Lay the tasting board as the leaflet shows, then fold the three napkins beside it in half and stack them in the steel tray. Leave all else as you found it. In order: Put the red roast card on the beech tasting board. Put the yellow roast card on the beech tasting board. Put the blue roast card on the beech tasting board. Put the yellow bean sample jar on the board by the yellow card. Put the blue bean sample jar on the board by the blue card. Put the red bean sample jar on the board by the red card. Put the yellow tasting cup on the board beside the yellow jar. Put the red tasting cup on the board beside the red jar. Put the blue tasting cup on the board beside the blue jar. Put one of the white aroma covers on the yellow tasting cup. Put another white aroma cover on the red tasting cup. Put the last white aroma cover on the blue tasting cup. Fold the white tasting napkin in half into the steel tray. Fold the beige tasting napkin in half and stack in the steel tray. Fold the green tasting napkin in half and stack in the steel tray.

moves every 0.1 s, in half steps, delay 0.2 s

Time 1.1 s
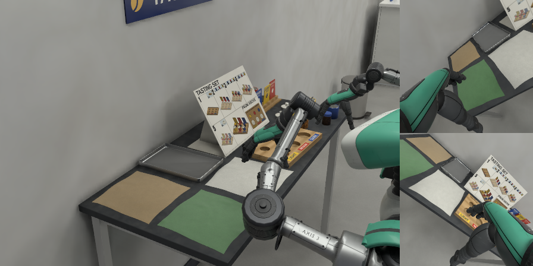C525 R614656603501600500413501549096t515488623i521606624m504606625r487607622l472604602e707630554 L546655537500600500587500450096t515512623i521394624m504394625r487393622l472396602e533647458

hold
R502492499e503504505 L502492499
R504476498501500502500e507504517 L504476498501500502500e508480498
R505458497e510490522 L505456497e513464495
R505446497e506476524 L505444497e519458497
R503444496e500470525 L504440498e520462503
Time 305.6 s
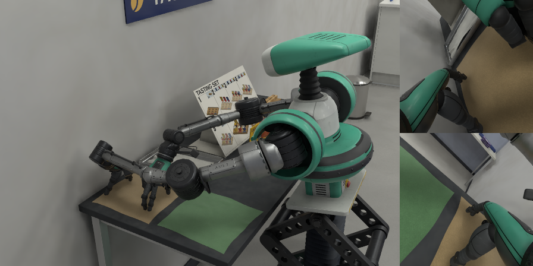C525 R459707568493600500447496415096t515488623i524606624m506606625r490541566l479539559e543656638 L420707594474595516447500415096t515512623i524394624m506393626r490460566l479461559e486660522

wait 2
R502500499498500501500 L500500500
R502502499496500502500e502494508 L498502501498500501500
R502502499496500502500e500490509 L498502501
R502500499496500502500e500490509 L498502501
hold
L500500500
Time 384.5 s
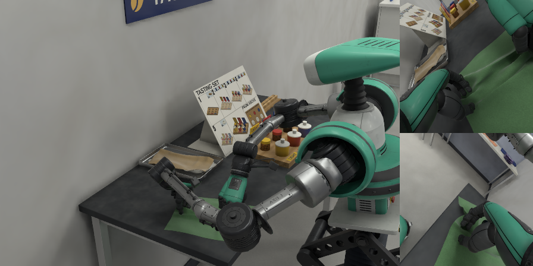C525 R524709540499600502458501409018t515530625i523563625m506563626r490540566l479539559e578658633 L481708556498600500456499410022t515472624i524435625m506435625r490460566l479461560e520665471

Rt500505500i500494500m500494500 Lt500496500i500506500m500505500
Rt500505500i500494500m500494500 Lt500496500i500506500m500505500
Rt500505500i500493500m500494500 Lt500496500i500506500m500505500
Rt500505500i500492499m500494499 Lt500496500i500506500m500505500
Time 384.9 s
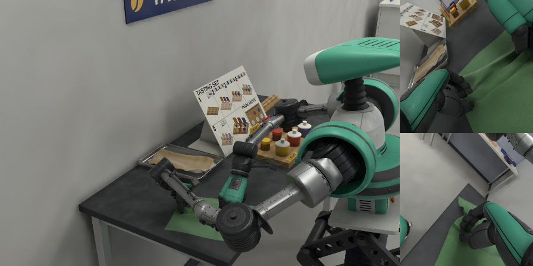C525 R524709540499600501458501409006t515537625i524558626m506556626r490540566l479539559e578658633 L481709556498600500456499410011t515467624i524441626m506441625r490460566l479461560e520665471

Rt500507499i500492498m500493499 Lt500496500i500506500m500505500
R501502502t500507499m500497498 Lt500496500i500507499m500505500
Rt501514495i498493497m499493496r500500499l500500499 Lt500495500m500505500
Rt502521492i496491497m499490495r500500497l500500497 Lt500494500m500506500
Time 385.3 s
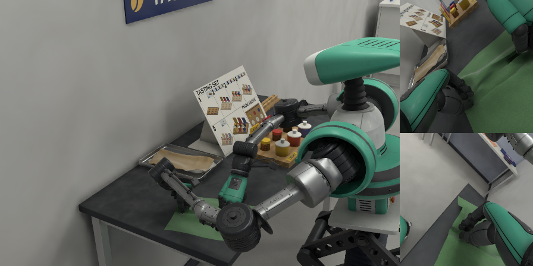C525 R524709540499600501458501409000t515537626i525552626m507553627r490540566l479539559e578657633 L481709556498600500456499410000t515462624i524448626m506447626r490460566l479461560e520665471

Rt503527488i496488495m498487493 Lt500493499
Rt503526489i496488495r500500497 Lt501488496i498505498m500505497r500500499l500500499
Rr500500497l501500498 Lt502479492i496509496m499509494r500500497l500500497
Rl501500498 Lt502473489i495512495m498512492
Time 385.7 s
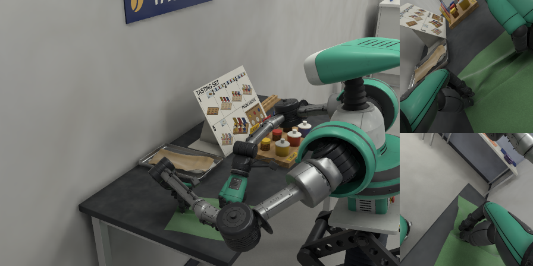C525 R524709540499600502458501409000t514539625i524550625m505551626r490540564l479539557e579658633 L482708557498600501456499410000t515462626i525451625m506450627r490460566l479461560e520665471

Rr500500497l500500498 Lr500500497
Rr500500497l500500498 Lr500500497l501500497
Rl500500498 Lr500500497
Rr500501497l500501498 Lr500500497
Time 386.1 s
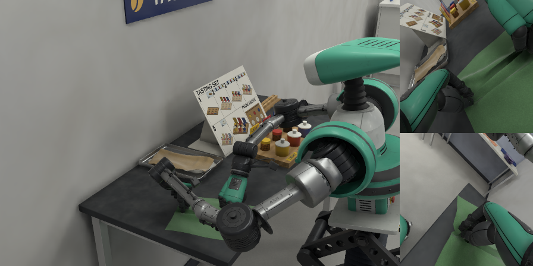C525 R524709540499600502458501409000t513542624i524548625m502549625r490540561l479540555e579658633 L481708556498600500456499410000t515461625i523450625m509450626r490460563l479461557e520665471

Rl500501498 Lr500500497l500500498
R500496500 L503498501l500500498
R500490500r499501499l500501499 L503490501r500499497
R500480500e495484503 L503482501l500499498
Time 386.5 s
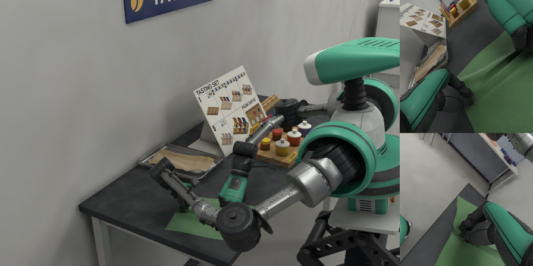C525 R524709540499600502458501409000t513542624i524548625m502549625r491541557l479540552e579658633 L481708556498600500456499410000t515461625i523451625m509450626r490460560l479461554e520665471

R499472498r499501499l500501499 L501472502
R501470497r500502499 L499468503r499499499
R502470499500502500500 L497468504l500499499
R502470499 L500470504501502502500r499498499
